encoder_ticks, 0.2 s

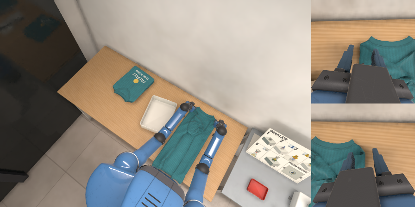R joints -4 44 65 6 -70 -9, 807 -141 885, 61 14 -78, 23 -97 0, 46. L joints -6 47 59 6 -68 -9, 817 115 881, 61 -16 -78, -25 -97 1, 46. Torso joints 561. Base. Camera 77 12 2388, 34 24 -91, 56 -83 0
2000,2550,2785,2115,1247,1945,46,1979,2580,2722,2118,1280,1951,46,561,0,0,2048

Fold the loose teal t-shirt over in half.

2000,2551,2783,2115,1249,1945,46,1979,2580,2719,2118,1281,1951,46,561,0,0,2048
